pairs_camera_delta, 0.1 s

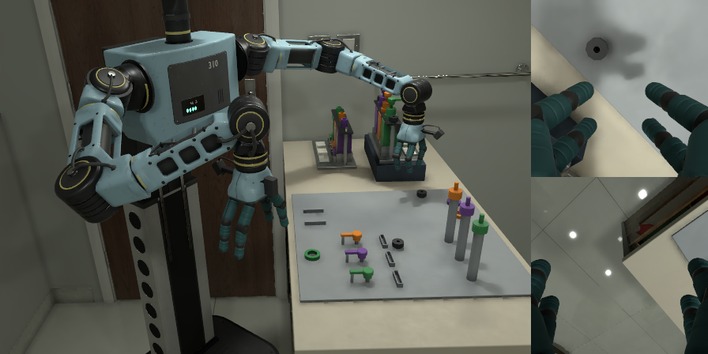R -19 103 895, 4 90 42, 63 -36 69, 112, tips 19 -66 131, 19 66 131, -19 66 131, -19 -66 131. L 428 -37 1450, 3 91 42, -65 34 -68, 42, tips 18 29 131, 19 -29 131, -19 -29 131, -19 29 131. Base. Camera 720, -4 -90 -43

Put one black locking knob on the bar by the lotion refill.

R: position x=+0 y=+0 z=+0 rotation rx=+0.1 ry=+0.0 rz=+0.0 | L: position x=+41 y=+33 z=+10 rotation rx=+0.1 ry=+0.2 rz=-1.0 grip=+1 thumb thumb_x=+0 thumb_y=+1 thumb_z=+0 index index_x=+0 index_y=-1 index_z=+1 middle middle_x=+0 middle_y=+0 middle_z=+0 ring ring_x=+0 ring_y=+0 ring_z=+0 | base forward=+0 left=+0 turn_left=+0.0
